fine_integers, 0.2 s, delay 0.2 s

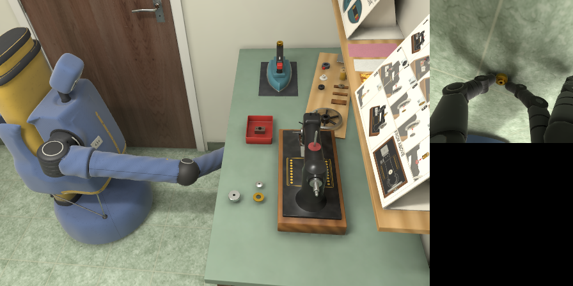R 700 167 21, -28 -8 -96, 43 -90 -6, 73, tips 0 -23 175, 15 127 155, -15 19 179. Base. Camera 1082 -1147 1801, -21 68 -70, 97 21 -9
70043,16727,2094,30179,6956,-4615,7338,0,-2276,17542,1517,12728,15453,-1517,1895,17858,0,0,0

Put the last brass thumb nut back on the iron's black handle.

69961,16803,1994,30162,6957,-4595,5726,0,-1846,17787,1517,12786,15390,-1517,909,17564,-4,1,2
